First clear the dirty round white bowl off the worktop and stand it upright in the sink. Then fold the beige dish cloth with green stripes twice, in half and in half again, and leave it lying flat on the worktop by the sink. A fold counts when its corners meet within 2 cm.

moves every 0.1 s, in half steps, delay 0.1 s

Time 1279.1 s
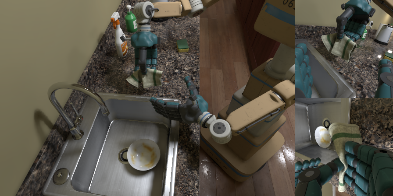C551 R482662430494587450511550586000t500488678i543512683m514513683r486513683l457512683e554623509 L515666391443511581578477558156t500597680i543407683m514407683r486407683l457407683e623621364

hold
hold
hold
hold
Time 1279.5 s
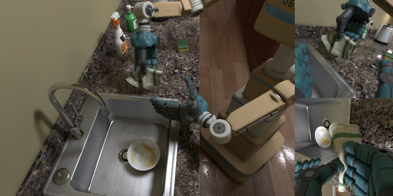C551 R482662430494587450511550586000t500488678i543512683m514512683r486513683l457512683e554623509 L515666391443511581578477558156t500597680i543407683m514407683r486407683l457407683e623621364

hold
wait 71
R503496497497500500500
R501496493493500502500
R498498490490502502500
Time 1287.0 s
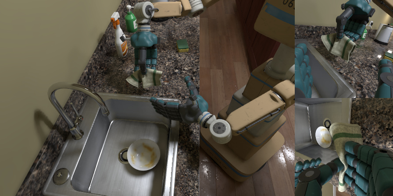C551 R482662429494586449511551585000t500488678i543512683m514512683r486513683l457512683e554623509 L515666391443511581578477558156t500597680i543407683m514407683r486407683l457407683e623621364

R497498489487502502500
R497500489485502502500
R498502490482502502500t500516492
R501506496480504504500
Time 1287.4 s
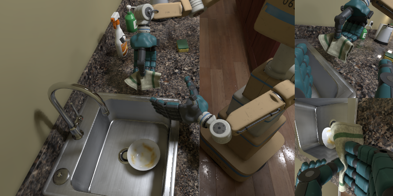C551 R481662427492580441511560579000t500488678i543512683m514512683r486512683l457512683e555624510 L515666391443511581578477558156t500597680i543407683m514407683r486407683l457407683e623621364

R501508499480504504500
R504508498480502504500
R506506500483502504500
R507512510490504502500
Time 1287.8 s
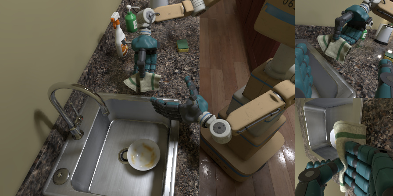C551 R481665426489570430511571569000t500488678i543512683m514512683r486512683l457512683e560627516 L515666391443511581578477558156t500597680i543407683m514407683r486407683l457407683e623621364

R509518517493504502500
R512522525
R513524531496504502500
R511520532
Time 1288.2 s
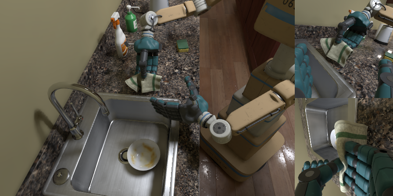C551 R482669430487568428512574567000t500488678i543512683m514512683r486512683l457512683e563628519 L515666391443511581578477558156t500597680i543407683m514407683r486407683l457407683e623621364

R513516533
R514512532500502500500
R515510533
R514508535
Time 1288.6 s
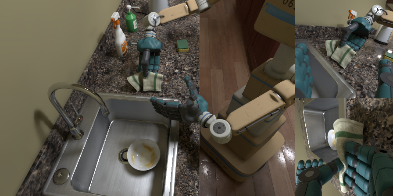C551 R484674437485567427514574566000t500488678i543512683m514512683r486512683l457512683e567628525 L515666391443511581578477558156t500597680i543407683m514407683r486407683l457407683e623621364

R513506533
R514506532
R514502532500502500500
R513500531
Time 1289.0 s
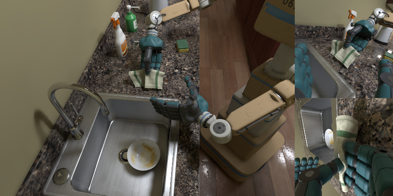C551 R487676444485567427514574566000t500488678i543512683m514512683r486512683l457512683e570627532 L515666391443511581578477558156t500597680i543407683m514407683r486407683l457407683e623621364

R514500529
R509498522
R508498515
R506496505
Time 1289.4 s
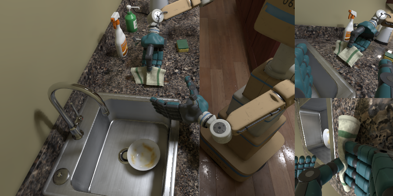C551 R488677450484567427514574566000t500488678i543512683m514512683r486512683l457512683e572625537 L515666391443511581578477558156t500597680i543407683m514407683r486407683l457407683e623621364

R506496503
hold
hold
R503496500
hold
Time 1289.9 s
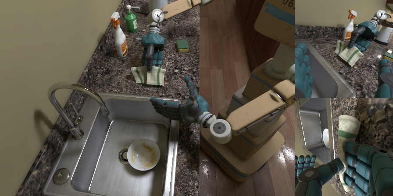C551 R489677451484567428514574566000t500488678i543512683m514512683r486512683l457512683e573624538 L515666391443511581578477558156t500597680i543407683m514407683r486407683l457407683e623621364

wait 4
R503496503
R505498507
R505502513
R506504517
R508508521
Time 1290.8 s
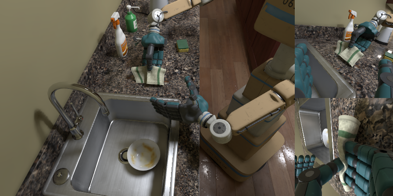C551 R489678453484567427514574566000t500488678i543512683m514512683r486512683l457512683e573624539 L515666391443511581578477558156t500597680i543407683m514407683r486407683l457407683e623621364

R508510521
R509508519
R511508521
R512508522503502500500
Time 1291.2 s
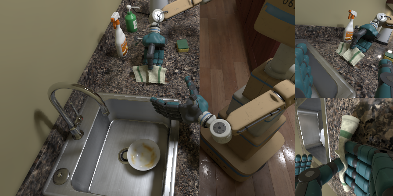C551 R490680457484567428514574566000t500488678i543512683m514512683r486512683l457512683e575623542 L515666391443511581578477558156t500597680i543407683m514407683r486407683l457407683e623621364

R509508522
R509508522503500500500
R512508522
R512506522504500498500
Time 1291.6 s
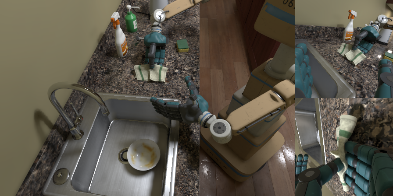C551 R492683461484568429515573567000t500488678i543512683m514512683r486512683l457512683e577622544 L515666391443511581578477558156t500597680i543407683m514407683r486407683l457407683e623621364

R512504522506500500500
R509504519506500500500
R509506517
R505504513501500499500
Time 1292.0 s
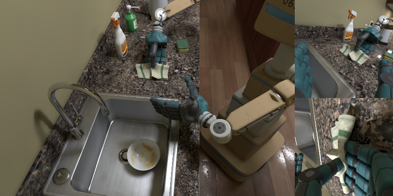C551 R494685466485571431515571569000t500488678i543512683m514512683r486512683l457512683e578621546 L515666391443511581578477558156t500597680i543407683m514407683r486407683l457407683e623621364

R505502510501500499500
hold
hold
R503496500501500501500
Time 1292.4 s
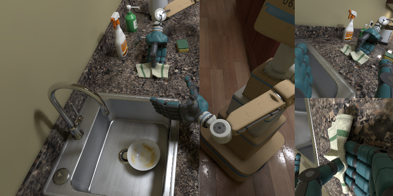C551 R494686468485572432516570570000t500488678i543512683m514512683r486512683l457512683e579621547 L515666391443511581578477558156t500597680i543407683m514407683r486407683l457407683e623621364

hold
hold
R501488496
R500482492503500500500t500510496i500497499m500497499r500497499l500497499
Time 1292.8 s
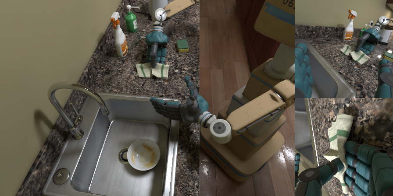C551 R494686468485572432515569570000t500488678i543512683m514512683r486512683l457512683e579621547 L515666391443511581578477558156t500597680i543407683m514407683r486407683l457407683e623621364

Rt500498500i500503500m500503500r500503500l500503500
R503492497503500500500t500493502i500504501m500504501r500504501l500504501
R504490498506500500500t500486502i500509501m500510501r500510501l500509501
R504484498510500498500t500490502i500503501m500505501r500505501l500503501
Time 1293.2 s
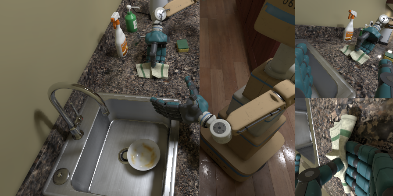C551 R494685467485574434516568572005t500485679i543516683m514516683r486516683l457516683e578620547 L515666391443511581578477558156t500597680i543407683m514407683r486407683l457407683e623621364

R506484500518500495500t500489501i500506500m500507500r500507500l500506500
R507484501524500495500t500496501i500501500m500501500r500501500l500501500
R507486507530500495500t500493500i500506500m500506500r500506500l500506500
R509484511534498493500t500498500i500502500m500502500r500502500l500502500
